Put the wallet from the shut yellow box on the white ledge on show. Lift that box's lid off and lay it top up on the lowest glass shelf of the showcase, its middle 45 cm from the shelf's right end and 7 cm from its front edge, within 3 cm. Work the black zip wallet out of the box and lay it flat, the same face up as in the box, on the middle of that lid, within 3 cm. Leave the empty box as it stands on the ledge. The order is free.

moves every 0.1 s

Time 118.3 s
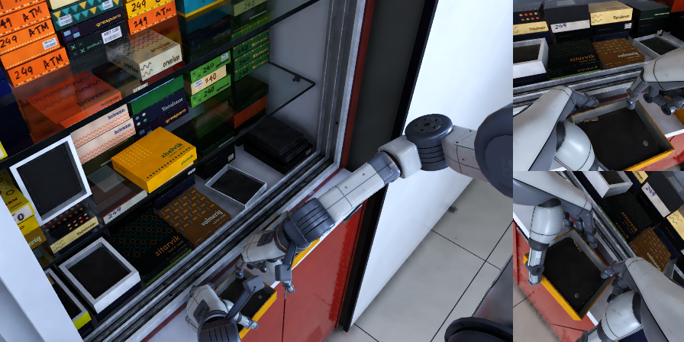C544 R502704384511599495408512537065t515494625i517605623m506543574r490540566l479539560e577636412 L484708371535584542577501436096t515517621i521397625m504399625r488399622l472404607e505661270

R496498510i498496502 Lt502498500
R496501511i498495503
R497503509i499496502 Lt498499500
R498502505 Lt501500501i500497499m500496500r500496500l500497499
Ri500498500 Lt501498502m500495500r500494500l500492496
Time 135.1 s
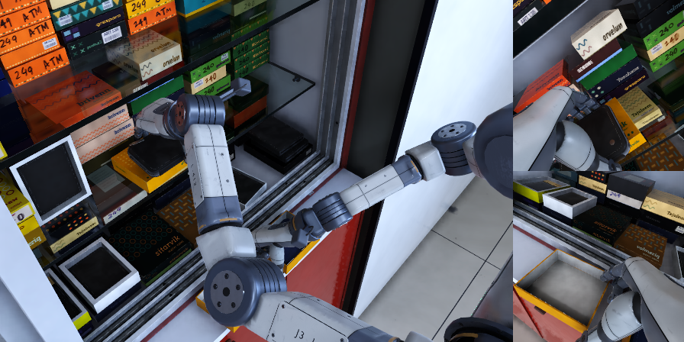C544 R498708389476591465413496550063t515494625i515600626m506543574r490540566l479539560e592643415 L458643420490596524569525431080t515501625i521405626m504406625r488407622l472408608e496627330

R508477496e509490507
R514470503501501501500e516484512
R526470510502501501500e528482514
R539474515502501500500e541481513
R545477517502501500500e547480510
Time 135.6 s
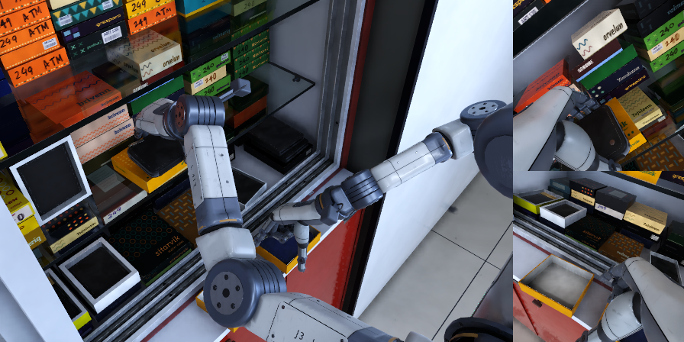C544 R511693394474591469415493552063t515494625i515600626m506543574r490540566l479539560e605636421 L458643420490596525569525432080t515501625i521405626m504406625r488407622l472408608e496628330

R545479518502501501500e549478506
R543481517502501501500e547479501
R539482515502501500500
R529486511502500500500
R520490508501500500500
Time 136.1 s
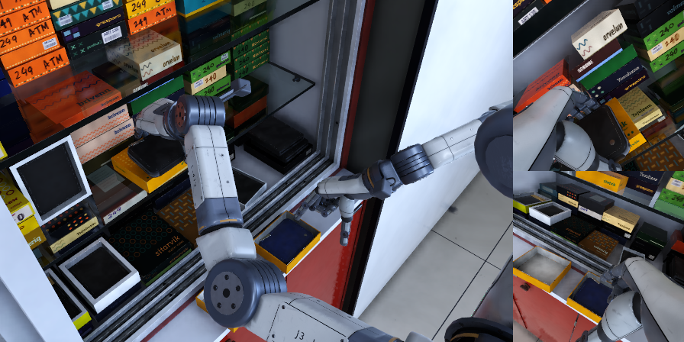C544 R531684402472592473416489553063t515494625i515600626m506543574r490540566l479539560e628625421 L458643420490596525569525432080t515501625i521405626m504406625r488407622l472408608e496628330

R510496504
hold
hold
hold
L495502506498500498500t499489501i500506501m500503500
L489504511497500497500t499490500i500505500
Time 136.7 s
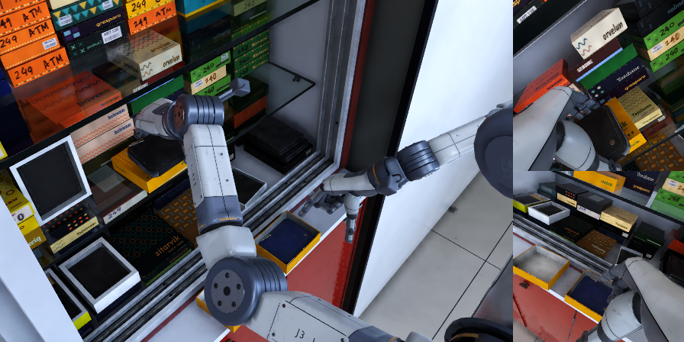C544 R533683403472592473416490553063t515494625i515600626m506543574r490540566l479539560e631624421 L457643421491597524569523431080t515501625i521405626m504406625r488407622l472408608e496626331

L488506513497500497500t499491500m500502500
L489508512497500496500t499492500i501503500r500502500
L492508508t499492501l499498499
L496508503499500500500
L498509501i500502501m500501500e500497500
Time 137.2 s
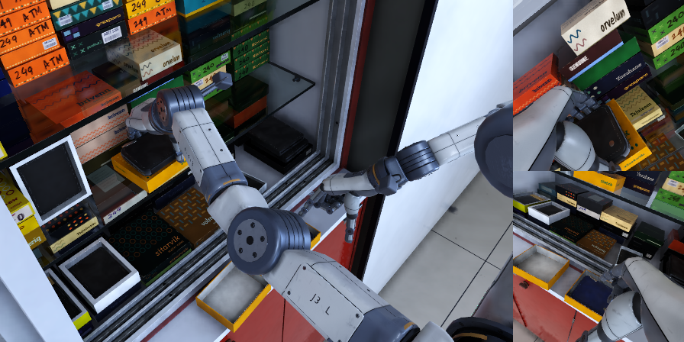C544 R533683403472592473416490553063t515494625i515600626m506543574r490540566l479539560e631624421 L452648425496598519570516430082t515503624i521406626m504406625r488407622l472409608e503615340

L500508500
L499506499500499500500t499492501r500501500
R500500500
hold
L500504500
hold
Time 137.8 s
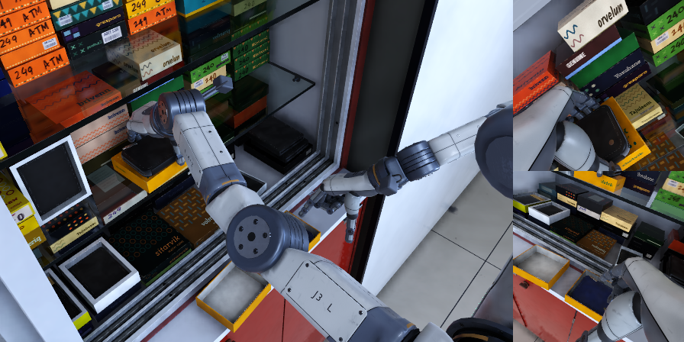C544 R533683403472592473416490553063t515494625i515600626m506543574r490540566l479539560e631624421 L452649425496598519570517431083t515503624i521405626m504406625r488407622l472408608e503615340

Lt499493501
Lt500497500i500501500m500501500r500501500l500499500
L499503500t500501500i500499500m500499500r500499500
Lt500502500i500497500m500497500r500497500l500498499
L500501500t500504500i500497500m500495500r500495500l500497499
L500499500t500507499i500492498m500490500r500489500l500489495
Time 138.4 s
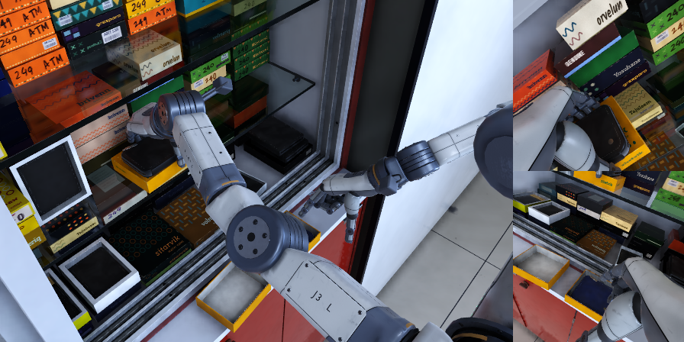C544 R533683403472592473416490553063t515494625i515600626m506543574r490540566l479539560e631624421 L452650425496598519570516431089t515506624i521401626m504403625r488404622l472406607e502615339

L499498500i500493498
L500495500503500502500t500503499i500496499e489503492
L502492499506500506500
L504492496507500508500r500499500
L508490493509500509500
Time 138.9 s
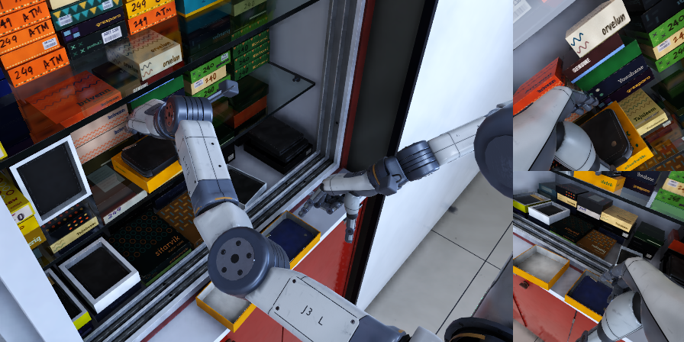C544 R533683403472592473416490553063t515494625i515600626m506543574r490540566l479539560e631624421 L452647425488596526568527432096t515512623i521395624m504395625r488395622l473398603e496620332

L512491487509500509500
L516493476507501508500
L517495466505501505500
L517498459503500502500
L517501456
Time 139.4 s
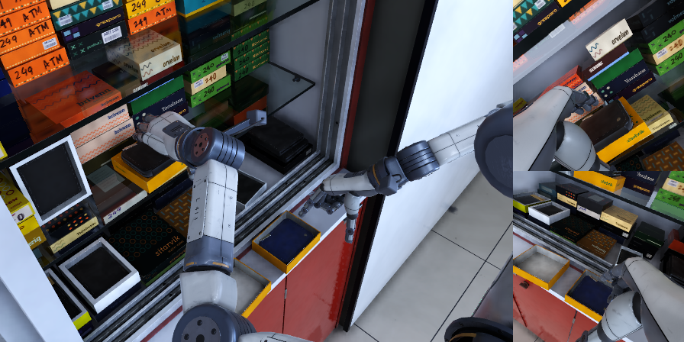C544 R533683403472592473416490553063t515494625i515600626m506543574r490540566l479539560e631624421 L460643411476590537564544437096t515512623i521395624m504395625r488394622l473398603e487631312

L516502455
L515501458
L513501462
L511501468
L508501476
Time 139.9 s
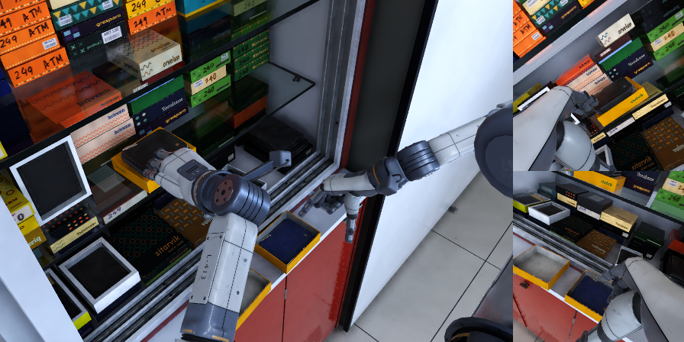C544 R533683403472592473416490553063t515494625i515600626m506543574r490540566l479539560e631624421 L468644389476589538564544437096t515512623i521395624m504395625r488394622l473398603e484635292

L505501485
L502500494
hold
hold
hold
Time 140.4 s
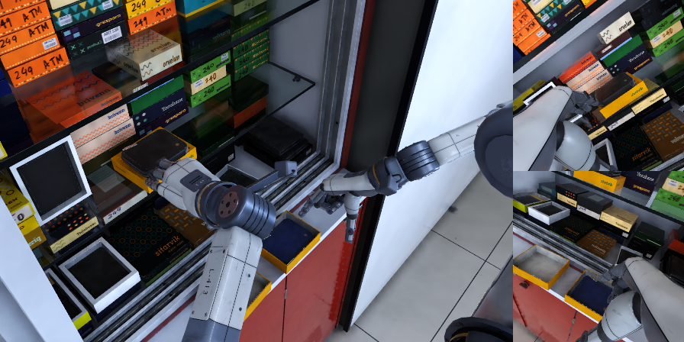C544 R533683403472592473416490553063t515494625i515600626m506543574r490540566l479539560e631624421 L470644385476590537564543437096t515512623i521395624m504395625r488394622l473398603e484635288

hold
hold
hold
hold
hold
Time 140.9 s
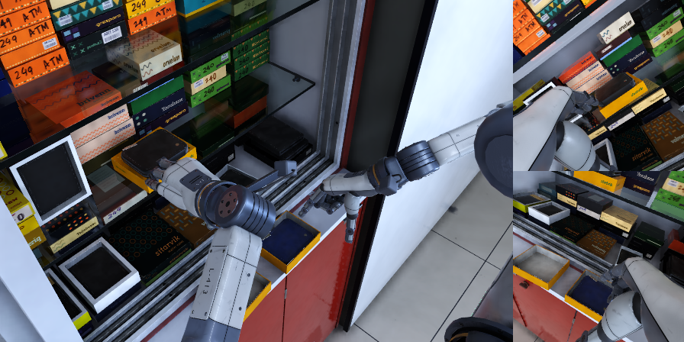C544 R533683403472592473416490553063t515494625i515600626m506543574r490540566l479539560e631624421 L470644385476590537564543436096t515512623i521395624m504395625r488394622l473398603e484635288

done
